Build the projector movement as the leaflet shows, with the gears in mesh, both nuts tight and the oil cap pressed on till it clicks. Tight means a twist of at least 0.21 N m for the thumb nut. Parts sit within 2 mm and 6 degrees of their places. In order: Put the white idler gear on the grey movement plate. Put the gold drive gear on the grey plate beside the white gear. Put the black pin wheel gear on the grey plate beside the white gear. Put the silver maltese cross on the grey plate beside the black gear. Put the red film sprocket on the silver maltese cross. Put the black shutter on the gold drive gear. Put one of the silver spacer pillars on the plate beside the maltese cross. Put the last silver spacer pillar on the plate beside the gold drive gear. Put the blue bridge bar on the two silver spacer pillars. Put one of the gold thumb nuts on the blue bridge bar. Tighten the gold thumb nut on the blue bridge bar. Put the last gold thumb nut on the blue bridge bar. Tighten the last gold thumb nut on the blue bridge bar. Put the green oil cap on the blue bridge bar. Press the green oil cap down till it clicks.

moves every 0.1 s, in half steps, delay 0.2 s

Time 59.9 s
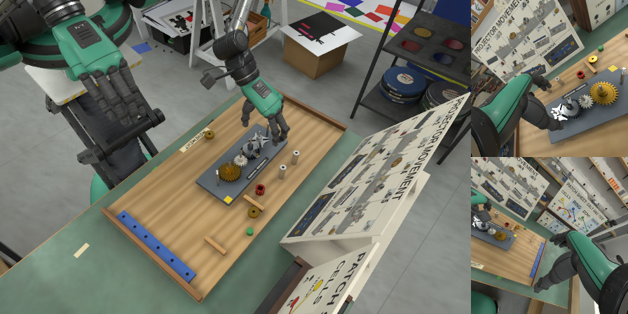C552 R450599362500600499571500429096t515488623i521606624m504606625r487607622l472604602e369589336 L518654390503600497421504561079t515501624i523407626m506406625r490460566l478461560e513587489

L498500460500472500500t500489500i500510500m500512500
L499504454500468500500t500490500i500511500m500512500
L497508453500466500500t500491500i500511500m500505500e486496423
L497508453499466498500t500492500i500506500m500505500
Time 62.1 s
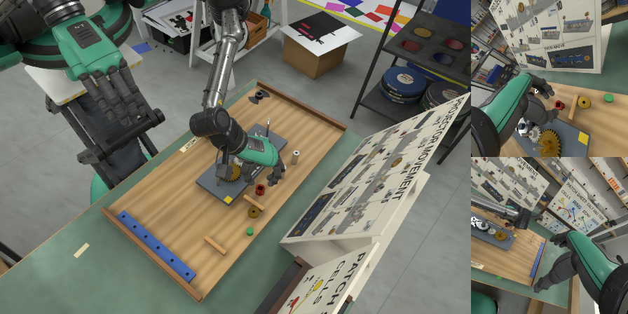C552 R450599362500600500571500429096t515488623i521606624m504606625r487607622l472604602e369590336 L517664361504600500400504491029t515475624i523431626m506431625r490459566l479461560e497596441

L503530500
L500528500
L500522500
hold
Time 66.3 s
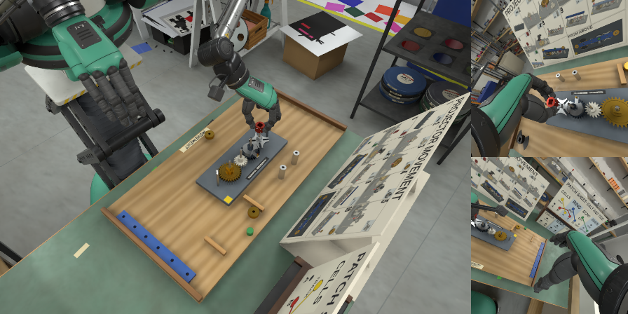C552 R450599362500600500571500429096t515488623i521606624m504606625r487607622l472604602e369590336 L518654396503600499401504515016t515470624i524438626m507438625r490457556l478458551e512586480

hold
L501504502500498500500
L503510500
L501516502501498502500
L500518500
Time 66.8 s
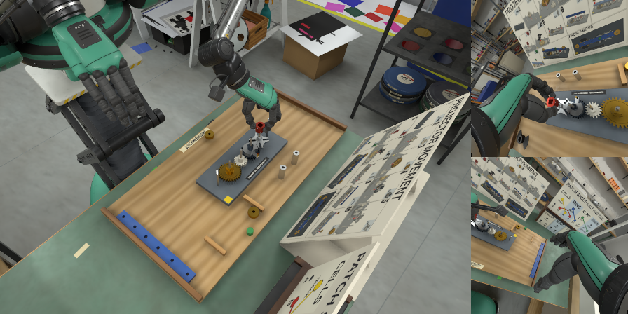C552 R450599362500600499571500429096t515488623i521606624m504606625r487607622l472604602e369590336 L518654396503600499401504515016t515470624i524438626m507438625r490457556l478458551e512586480

L498520501
L500518500
L500512500
hold
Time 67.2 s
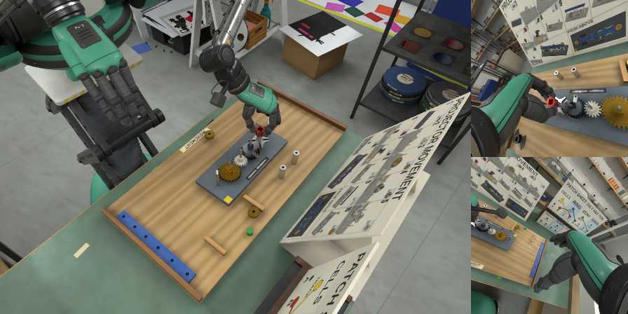C552 R450599362500600499571500429096t515488623i521606624m504606625r487607622l472604602e369590336 L518658396503600500401503514016t515470624i524438626m507438625r490457556l478458551e512588480

hold
L498498501
hold
hold
hold
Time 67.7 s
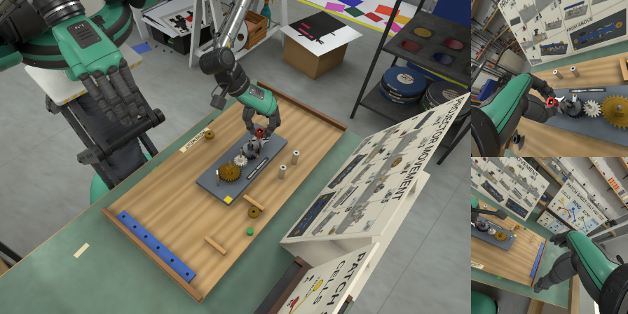C552 R450599362500600499571500429096t515488623i521606624m504606625r487607622l472604602e369590336 L518659396503600500401503514016t515470624i524438626m507438625r490457556l478458551e512588479

L501500502497500500500
L501502502494500499500
hold
L498504501
L500504500
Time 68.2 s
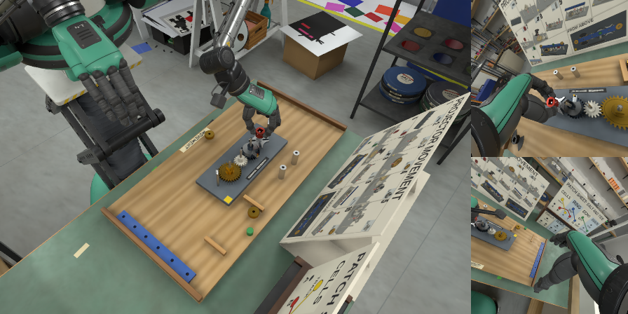C552 R450599362500600500571500429096t515488623i521606624m504606625r487607622l472604602e369590336 L518659396503600498401503514016t515470624i524438626m507438625r490457556l478458551e512589480

L500506500
L500508500
L500510500
L501512502
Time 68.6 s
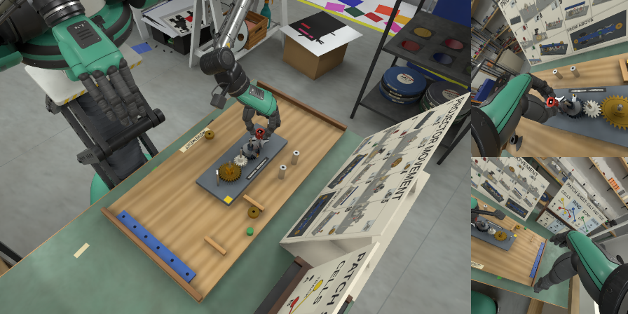C552 R450599362500600499571500429096t515488623i521606624m504606625r487607622l472604602e369590336 L518660396503600498401503514016t515470624i524438626m507438625r490457556l478458551e513589480

L501512502e499498496
hold
hold
hold
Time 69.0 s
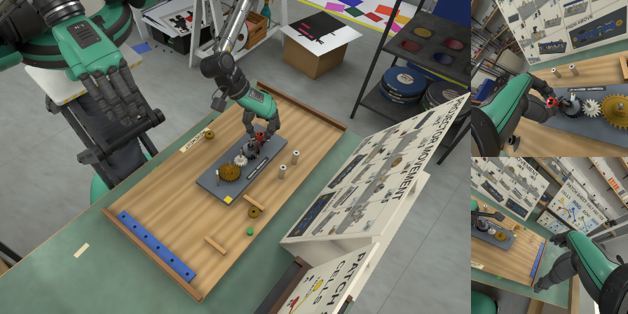C552 R450599362500600499571500429096t515488623i521606624m504606625r487607622l472604602e369590336 L518663396503600497401503514016t516470624i524439626m506438625r490457556l478458551e513590480

hold
Lt501491498i499506498m500504499
L498500501t500497499i500502499m500501499
Lt500501500i500499500m500499500
Lt500501500i500498500
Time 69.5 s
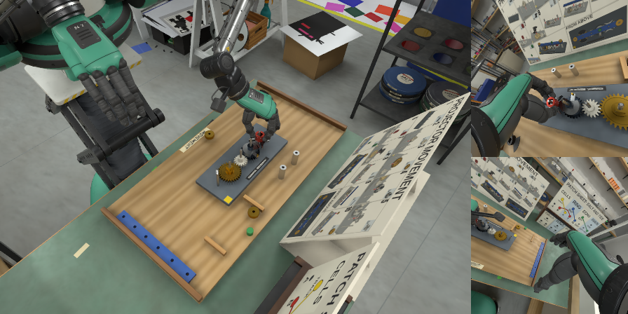C552 R450599362500600500571500429096t515488623i521606624m504606625r487607622l472604602e369589336 L518663396503600498401504514016t516470624i524438626m507438625r490457555l478458550e512589479

L501500502t500501500i500498500m500498500
Lt500502500i500498500m500497500
Lt500506500i500493500m500494500r500501502l500501501
Lt500505500i499494500r500503504l501503503
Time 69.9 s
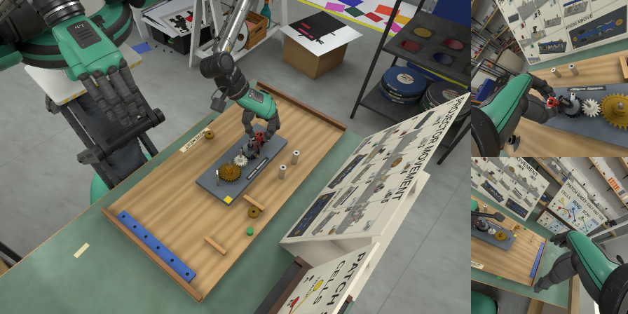C552 R450599362500600499571500429096t515488623i521606624m504606625r487607622l472604602e369589336 L518663396503600498401503514020t515472625i525436626m507437625r490457555l478458550e512589480

Lt500502500r500501507l500501504
Lr500501507l500501503
L500498500r499500510l501500506
L500492500i500501500r499500509
